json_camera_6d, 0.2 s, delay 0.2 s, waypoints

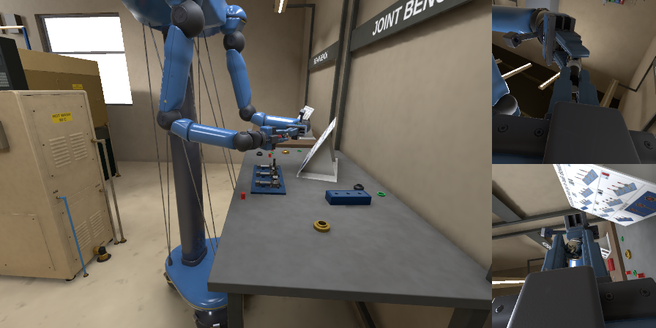R 171 -127 1003, 82 -18 54, 0 95 31, 23. L 199 -143 1051, -52 27 -81, 86 16 -49, 11. Base. Camera 424, 0 -95 -31
{"right": {"position": [0.171, -0.127, 1.003], "rotation": [0.573, 0.255, -0.779, 0.002, 0.950, 0.313], "gripper": 0.023}, "left": {"position": [0.199, -0.143, 1.051], "rotation": [0.005, 0.950, 0.313, 0.856, 0.158, -0.493], "gripper": 0.011}, "base": [0.000, 0.000, 0.000]}

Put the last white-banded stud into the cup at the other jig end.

{"right": {"position": [0.167, -0.127, 1.000], "rotation": [0.571, 0.255, -0.781, -0.003, 0.951, 0.308], "gripper": 0.038}, "left": {"position": [0.201, -0.144, 1.055], "rotation": [0.005, 0.950, 0.312, 0.856, 0.157, -0.492], "gripper": 0.000}, "base": [0.000, 0.000, -0.001]}
